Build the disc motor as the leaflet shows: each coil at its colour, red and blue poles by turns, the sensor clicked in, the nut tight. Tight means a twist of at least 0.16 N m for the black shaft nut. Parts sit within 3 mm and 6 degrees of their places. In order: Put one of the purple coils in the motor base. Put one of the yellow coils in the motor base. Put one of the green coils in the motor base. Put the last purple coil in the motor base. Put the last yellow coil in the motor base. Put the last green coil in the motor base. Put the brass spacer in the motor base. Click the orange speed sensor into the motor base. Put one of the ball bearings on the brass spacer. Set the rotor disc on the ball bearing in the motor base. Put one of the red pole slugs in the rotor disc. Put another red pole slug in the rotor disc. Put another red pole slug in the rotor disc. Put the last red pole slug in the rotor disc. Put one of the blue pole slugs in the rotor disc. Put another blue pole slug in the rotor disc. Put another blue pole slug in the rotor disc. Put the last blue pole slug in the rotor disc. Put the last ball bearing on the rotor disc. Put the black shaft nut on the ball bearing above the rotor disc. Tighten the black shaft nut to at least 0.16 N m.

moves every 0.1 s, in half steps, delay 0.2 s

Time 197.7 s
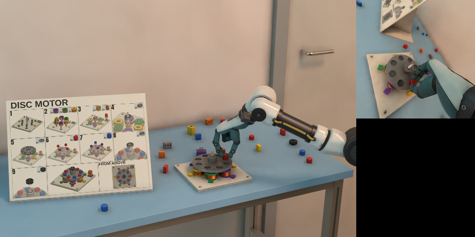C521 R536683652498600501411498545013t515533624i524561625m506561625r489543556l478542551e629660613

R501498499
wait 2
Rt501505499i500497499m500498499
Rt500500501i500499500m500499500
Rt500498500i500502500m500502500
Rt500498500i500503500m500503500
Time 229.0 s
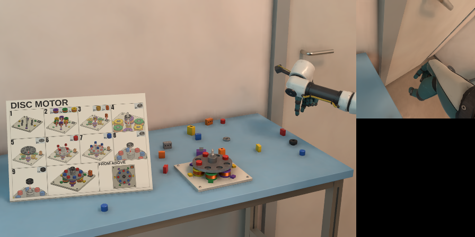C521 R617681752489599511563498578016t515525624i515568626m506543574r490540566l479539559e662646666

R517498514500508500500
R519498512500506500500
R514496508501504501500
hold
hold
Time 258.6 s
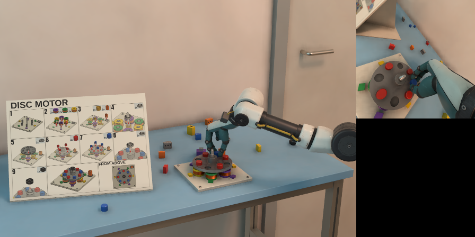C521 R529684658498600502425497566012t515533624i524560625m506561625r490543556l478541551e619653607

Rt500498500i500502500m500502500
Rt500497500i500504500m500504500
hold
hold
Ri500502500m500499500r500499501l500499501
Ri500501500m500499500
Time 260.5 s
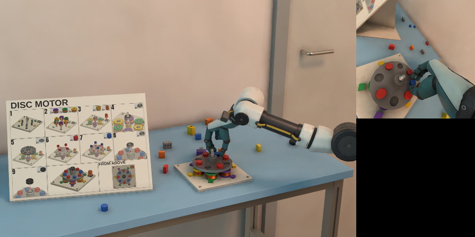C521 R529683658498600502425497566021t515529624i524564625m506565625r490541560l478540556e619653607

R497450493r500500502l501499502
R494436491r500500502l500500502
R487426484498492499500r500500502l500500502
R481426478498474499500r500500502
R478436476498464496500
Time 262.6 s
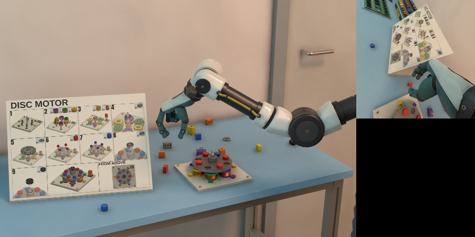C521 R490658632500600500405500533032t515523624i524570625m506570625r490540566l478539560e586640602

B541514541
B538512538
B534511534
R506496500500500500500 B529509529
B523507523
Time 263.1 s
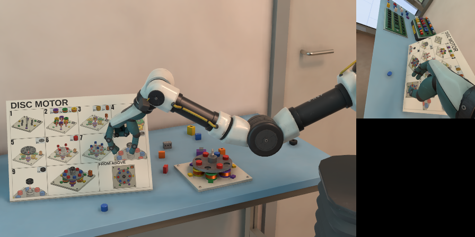C521 R456658603500600500402500518032t515523624i524570625m506570625r490540566l478539560e555640589

R504494499 B516505516
B508502508
hold
hold
hold
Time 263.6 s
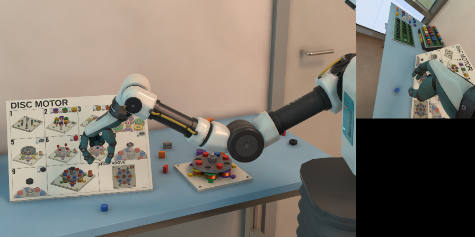C521 R444658590500600500401500511032t515523624i524570625m506570625r490540566l478539560e541641581

hold
hold
hold
hold
hold
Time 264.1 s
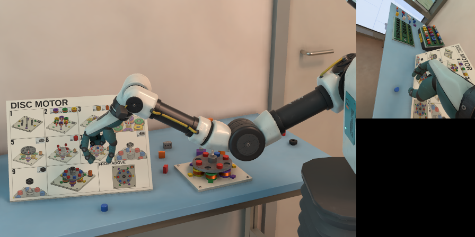C521 R444658591500600500401500512032t515523624i524570625m506570625r490540566l478539560e541640581

hold
hold
hold
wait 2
R506518498
R508540497
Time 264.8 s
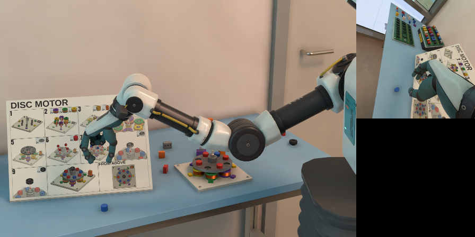C521 R444658591500600500401500512032t515523624i524570625m506570625r490540566l478539560e541640581

R508562497
R505568496
R503568498
R502556499
R502540499
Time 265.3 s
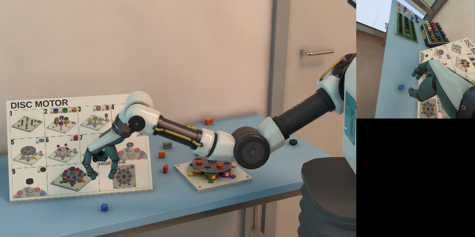C521 R445673591500600500401500512032t515523624i524570625m506570625r490540566l478539560e545646581

R503532498
R503514498
R503502498
hold
hold
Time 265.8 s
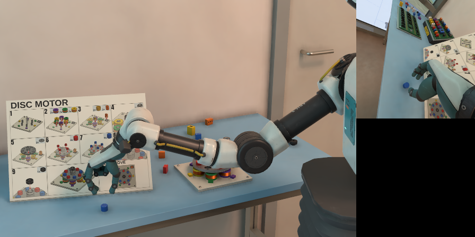C521 R445682591500600500401500512032t515523624i524570625m506570625r490540566l478539560e547649581

hold
hold
R502496499
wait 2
R502512499
R502528499
R502538499
R500538500
R502534499
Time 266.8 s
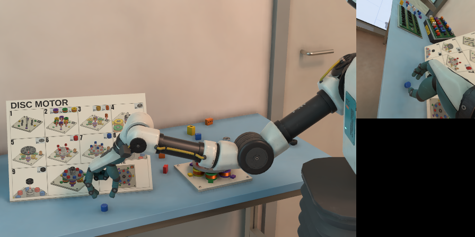C521 R445686591500600500401500512032t515523624i524570625m506570625r490540566l478539560e547650581

R502526499
R502512499
hold
hold
Rt500505500i500494500m501495500
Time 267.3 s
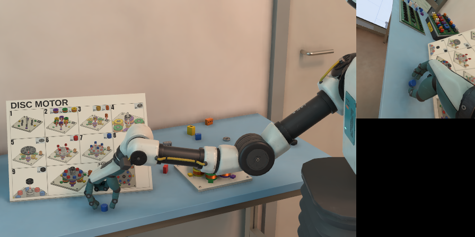C521 R445694591500600500401500512032t515523624i524570625m506570625r490540566l478539560e548651582

Rt500511500i500488500m501489500
Ri500488500m500489500
Rt500508500i500494500m500495500
Rt500499500i499499500
R503498498502498499500t500504499i499498499m500498499l500500499
Rt501508497i499495498m500495498r500500497l500500497
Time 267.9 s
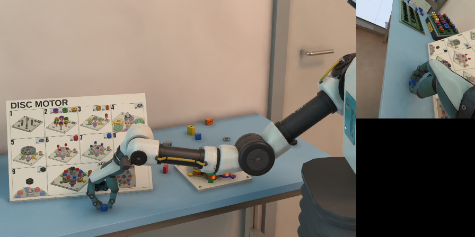C521 R445694591500600500401500512015t515531625i524560626m506561626r490540566l478539560e548651582

R500498497500500500500t501512496i499494498l501500497
R500496497m499495498r500500497
Rt501512497i499493498m499494498r500500497l501501498
R503496498l501501498
Rr500500497l500500498
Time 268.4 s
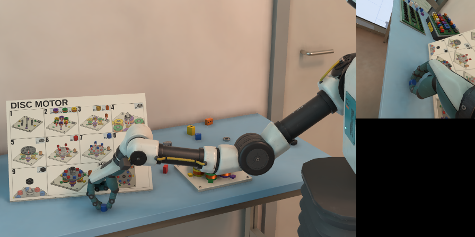C521 R445694591500600500401500511013t515532624i524560625m506560625r490540563l479539557e548651582

Rr500500497l500500498
R502492499
R502474499r500501497l500501498
R502448499
R507422502
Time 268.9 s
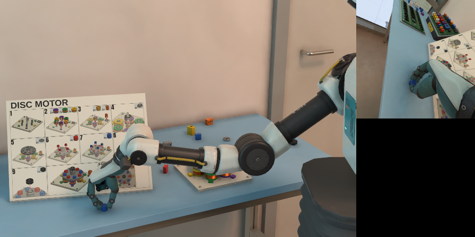C521 R445693591500600500401500511012t515532624i524559625m506560625r490540559l479540553e548651582

R514408509r500501499l500501498
R531408522500504500500
R548422539500508500500
R566450553502516499500r499501499
R577470565502524499500
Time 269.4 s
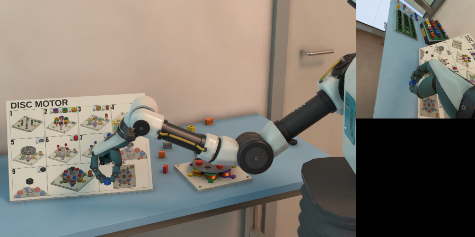C521 R449672594499600500401499513012t515532624i524559625m506560625r490542557l478542551e547650582

R580486568500524500500
R581490570500522500500
R580494568502520499500
R580494568502520499500
R581494567502520499500
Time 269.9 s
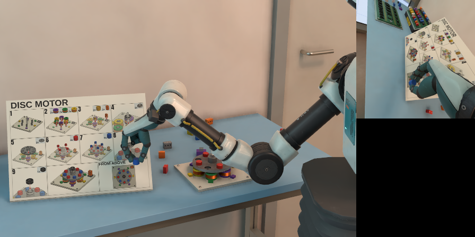C521 R469667612499600501405498532012t515532624i524559625m506560625r489542556l478542551e556661589

R581492567500520500500
R578492567500520500500
R576492566500520500500
R578494567502520499500
R580494565502520499500
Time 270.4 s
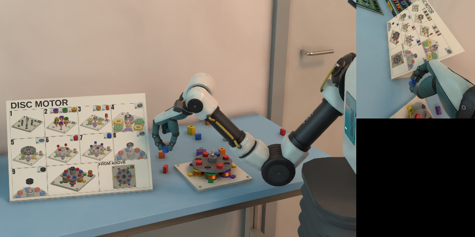C521 R490665631498600501413498549012t515532624i524559625m506560625r489542556l478542551e569670604

R580498565500524500500
R576506563500524500500
R559524551500516500500
R541542532t500512496r500501500
R521550515
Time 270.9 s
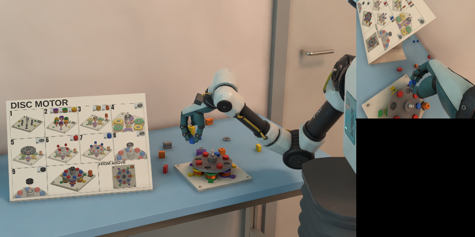C521 R511667649498600502424497565012t515532624i524559625m506560625r489542556l478542551e589670632

R507548502
R500542497
R499534496
R499518498
hold
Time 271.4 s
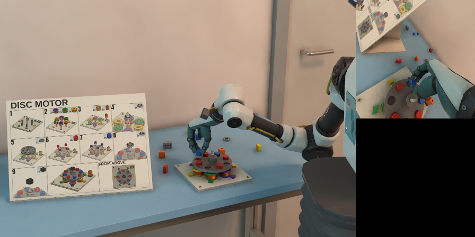C521 R514680652498600502425497566012t514532624i524559625m506560625r490543556l478542551e605669640

hold
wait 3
R499496496
hold
hold
hold
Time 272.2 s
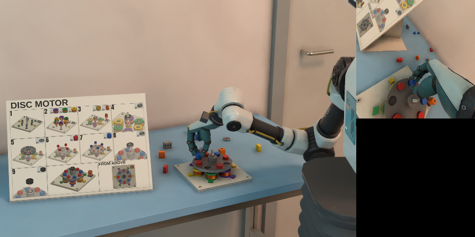C521 R514681652498600502425497566012t514532624i524559625m506560625r490543556l478542551e605670638

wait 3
R499498498
R497498500
R498500501
R500504500m500493497
R500506497
R502506496
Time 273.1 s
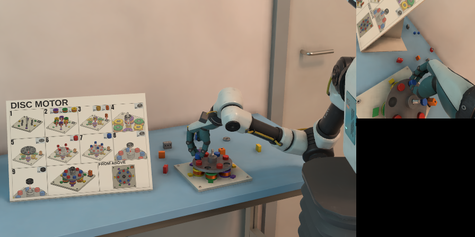C521 R514682652498600502425497566012t514532624i524559625m506560625r490543556l478542551e605670638

R500504497
hold
hold
hold
Rt501506498i499497499m500497498
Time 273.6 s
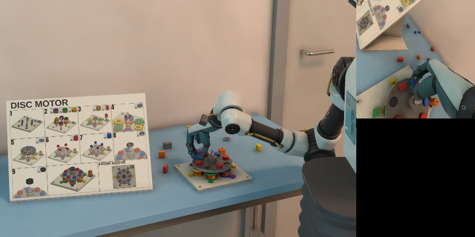C521 R514684652498600502425497566012t514532624i524559625m506560625r490543556l478542551e606671637

Rt500501500i500500501m500499500
Rt500498500i500502500m500502500
Rt500497500i500504500m500504500
Rt500497500
hold
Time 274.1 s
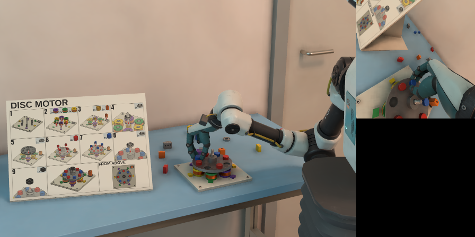C521 R513684652498600502425497566016t514530624i524560626m506561625r490543556l478542551e606671637

Rt501500500i500502500m500502500r500498503l500499503
Ri500502500r500497504
Rr500498507l501498506
Rl501499503
Rr500500504l500500502
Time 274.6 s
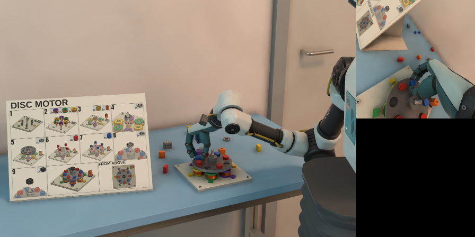C521 R513684652498600502425497566021t515529624i524564626m506565625r490541559l478541553e606671637

Rl501499503
R500494497r500500502
Rr500500502l501499503
hold
hold
R502486499
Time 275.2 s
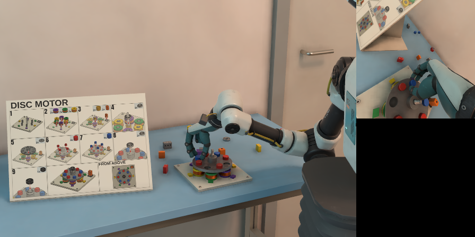C521 R513683652498600502425497566021t515529624i524565626m506565625r490540565l479539559e605671637

R498476501t500494500i499505500m500505500
R493468508
R489466515
R480468527500492500500i500502500
R471470538500482500500
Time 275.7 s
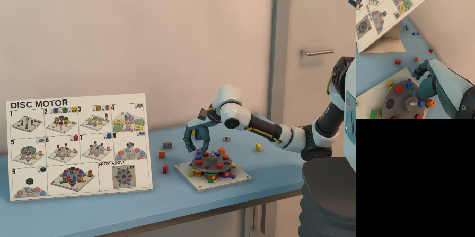C521 R513679653498600502425497566030t515524624i523569626m506569625r490540566l479539559e604669640

R462470553500478500500
R454472563500478500500
R447470573500476500500
R443468579500474500500
R440464581500472500500
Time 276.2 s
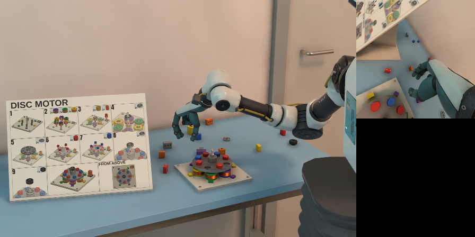C521 R503672667499600502415498553032t515523624i523570626m506570625r490540566l479539559e600656654

R442466580500474500500
R442468580500474500500
R445468577501474502500
R451472568501478502500
R458474558503480500500
